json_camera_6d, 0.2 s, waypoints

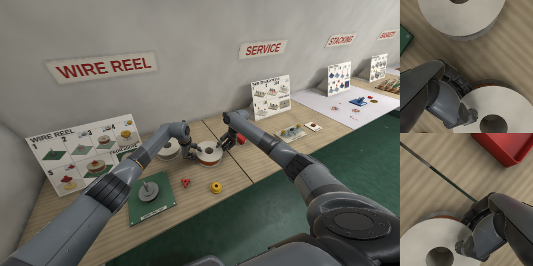R 120 83 798, -70 69 19, 58 39 71, 27, tips 17 25 124, 25 68 125, 6 68 125, -13 40 67. L -15 114 761, 74 35 58, 63 -67 -39, 30, tips 17 -23 124, 26 -71 125, 6 -69 125, -13 -40 66. Base. Camera 657, 0 -74 -67
{"right": {"position": [0.120, 0.083, 0.798], "rotation": [-0.421, -0.607, 0.674, 0.580, 0.391, 0.715], "gripper": 0.027, "thumb": [0.017, 0.025, 0.124], "index": [0.025, 0.068, 0.125], "middle": [0.006, 0.068, 0.125], "ring": [-0.013, 0.040, 0.067]}, "left": {"position": [-0.015, 0.114, 0.761], "rotation": [-0.250, -0.655, 0.713, 0.630, -0.670, -0.394], "gripper": 0.030, "thumb": [0.017, -0.023, 0.124], "index": [0.026, -0.071, 0.125], "middle": [0.006, -0.069, 0.125], "ring": [-0.013, -0.040, 0.066]}, "base": [0.000, 0.000, 0.000]}

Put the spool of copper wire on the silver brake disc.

{"right": {"position": [0.120, 0.082, 0.796], "rotation": [-0.421, -0.607, 0.674, 0.580, 0.392, 0.715], "gripper": 0.026, "thumb": [0.017, 0.025, 0.124], "index": [0.025, 0.069, 0.125], "middle": [0.006, 0.068, 0.125], "ring": [-0.013, 0.040, 0.067]}, "left": {"position": [-0.015, 0.111, 0.759], "rotation": [-0.251, -0.655, 0.713, 0.630, -0.670, -0.394], "gripper": 0.020, "thumb": [0.018, -0.033, 0.122], "index": [0.025, -0.064, 0.124], "middle": [0.006, -0.066, 0.124], "ring": [-0.013, -0.040, 0.064]}, "base": [0.000, 0.000, 0.000]}
